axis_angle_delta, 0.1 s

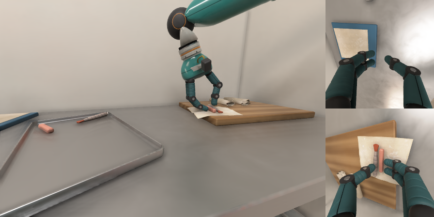R 513 -283 893, -7 -40 -91, 14 90 -40, 19, tips 0 -19 146, 12 17 147, -12 17 146. L 507 308 935, 19 0 -98, -98 1 -19, 21, tips 0 20 145, 12 -19 146, -12 -18 147. Base. Head -18 12. Camera 184 -29 960, 93 -30 -21, -31 -95 0

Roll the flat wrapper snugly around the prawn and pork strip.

right position: 0.0 -0.2 0.0; rotation: 0.00 0.01 1.00 1.5; gripper: 1.9; thumb: 0.0 0.0 -0.1; index: 0.0 0.0 0.0; middle: 0.0 0.0 0.0
left gripper: 2.2; thumb: 0.0 0.0 0.0; index: 0.0 0.0 0.0; middle: 0.0 0.0 0.0
base: 0.0 0.0 0.0
